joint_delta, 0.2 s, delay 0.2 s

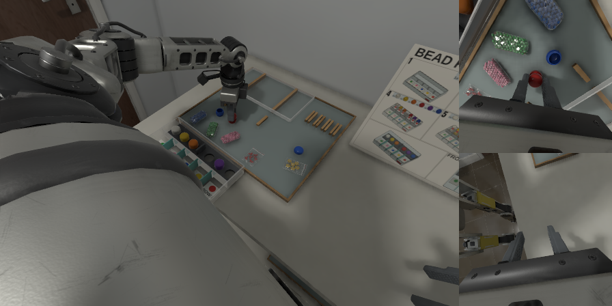R joints 93 55 -115 120 -81 44 -38, 350 -112 944, -4 50 -87, 100 8 0, 48. L joints 46 63 -60 72 -104 74 134, 443 467 842, 0 0 -100, 79 62 0, 28. Torso joints 476. Base. Head 50 53. Camera 88 57 1341, 39 46 -80, 77 -64 0

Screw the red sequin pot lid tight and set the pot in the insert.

R500498500498501500500500 L492487497480497485492473 B500500500
